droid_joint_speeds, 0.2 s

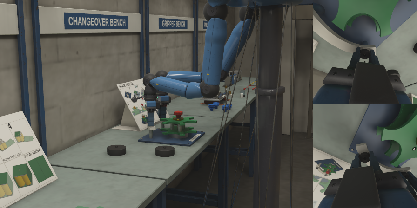R joints -39 21 73 0 -94 167, 457 92 94, 0 0 -100, -79 61 0, 29. L joints 7 -2 103 0 -101 -147, 422 259 93, 0 0 -100, -65 76 0, 29. Torso joints 791. Base. Camera -786 2050 571, 54 -82 -17, -84 -55 -1

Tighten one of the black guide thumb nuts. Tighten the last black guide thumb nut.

[0.00, 0.00, 0.00, 0.00, 0.00, 0.00, 0.58, 0.00, 0.00, 0.00, 0.00, 0.00, -0.01, 0.58, 0.000, 0.000, 0.000, 0.00]
